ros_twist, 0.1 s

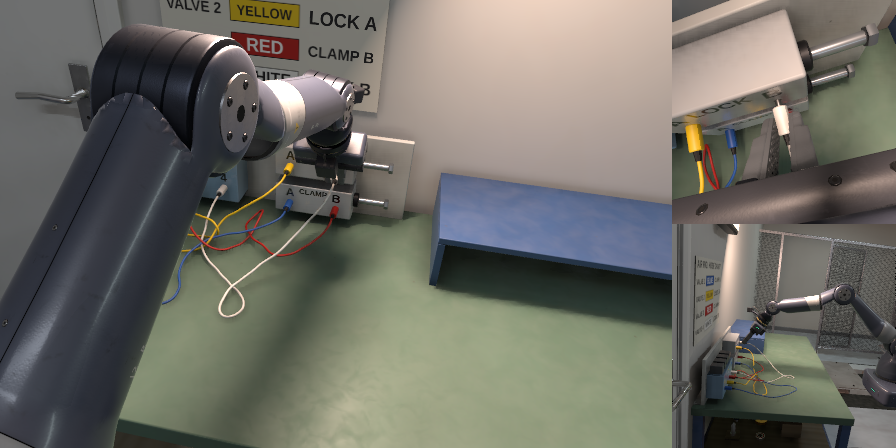R 803 -83 129, 57 -1 -82, -1 -100 0, 12. Base. Camera 34 -210 555, 82 13 -56, 19 -98 6

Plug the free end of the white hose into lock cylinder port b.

twist: {linear: {x: 0.023, y: 0.000, z: 0.001}, angular: {x: 0.03, y: 0.01, z: 0.01}}
gripper: {position: 0.000}
cmd_vel: {linear: {x: 0.000, y: 0.000}, angular: {z: 0.00}}
